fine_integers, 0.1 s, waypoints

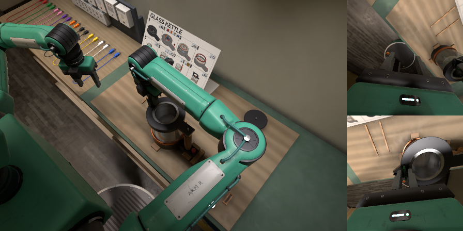R 504 55 225, 1 0 -100, -4 -100 0, 18. L 386 271 273, 0 -1 -100, 59 -81 1, 59. Base. Camera 217 -350 916, 35 37 -86, 65 -75 -6
50395,5542,22541,-31403,617,-105,1775,38567,27083,27279,29780,9701,-25,5925,0,0,0

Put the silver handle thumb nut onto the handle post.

50138,4955,24897,-31407,485,-73,2175,38611,27165,27243,29858,9856,86,5925,-7,48,4
